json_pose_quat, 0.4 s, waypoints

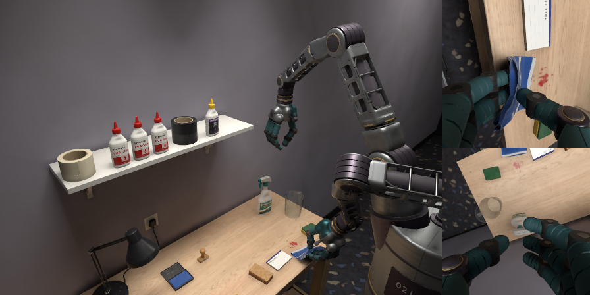R -143 -820 1428, 0 0 -100, 94 -35 0, 24, tips 0 -28 232, 37 25 235, 0 25 234, -37 25 234. L -31 -475 965, -3 -47 -88, -8 -88 47, 1, tips 0 14 231, 37 -16 235, 0 -15 235, -37 -49 235. Camera 1111 103 2103, -60 -68 -42, -75 66 -1
{"right": {"position": [-0.143, -0.820, 1.428], "rotation": [0.002, -0.820, -0.572, -0.001], "gripper": 0.024, "thumb": [0.000, -0.028, 0.232], "index": [0.037, 0.025, 0.235], "middle": [0.000, 0.025, 0.234], "ring": [-0.037, 0.025, 0.234]}, "left": {"position": [-0.031, -0.475, 0.965], "rotation": [0.241, 0.970, -0.042, -0.007], "gripper": 0.001, "thumb": [0.000, 0.014, 0.231], "index": [0.037, -0.016, 0.235], "middle": [0.000, -0.015, 0.235], "ring": [-0.037, -0.049, 0.235]}}

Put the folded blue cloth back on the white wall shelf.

{"right": {"position": [-0.144, -0.820, 1.428], "rotation": [0.002, -0.820, -0.572, 0.000], "middle": [0.000, 0.026, 0.235]}, "left": {"position": [0.000, -0.547, 1.098], "rotation": [0.160, 0.985, -0.069, -0.008], "gripper": 0.000, "thumb": [0.000, 0.013, 0.230], "middle": [0.000, -0.010, 0.233]}}
